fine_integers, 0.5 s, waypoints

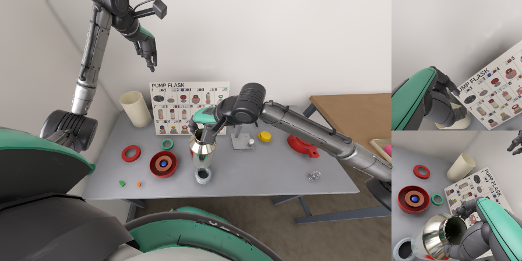R 360 96 975, 1 0 -100, 41 91 0, 51, tips 15 14 125, 24 79 125, 6 80 125, -10 42 57, -22 42 51. L 519 339 1111, 0 0 -100, -96 -27 0, 12, tips 15 -28 125, 15 -66 125, 6 -44 74, -10 -40 66, -22 -39 59. Base. Head 19 48. Camera 106 26 1343, 57 22 -79, 32 -95 -2
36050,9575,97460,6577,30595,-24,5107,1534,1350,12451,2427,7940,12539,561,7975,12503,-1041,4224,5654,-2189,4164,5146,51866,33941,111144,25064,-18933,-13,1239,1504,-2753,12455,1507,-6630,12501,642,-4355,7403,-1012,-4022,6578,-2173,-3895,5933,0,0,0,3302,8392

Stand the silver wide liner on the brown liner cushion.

31341,23720,97653,6577,30632,78,3629,1824,4828,11532,2200,6137,12175,545,6252,12021,-1061,4245,5635,-2122,4080,5216,51837,33938,111155,25057,-18932,5,1206,1551,-2805,12399,1489,-6592,12496,635,-4368,7427,-1014,-4026,6576,-2149,-3889,5936,-6,8,-3,3302,8388
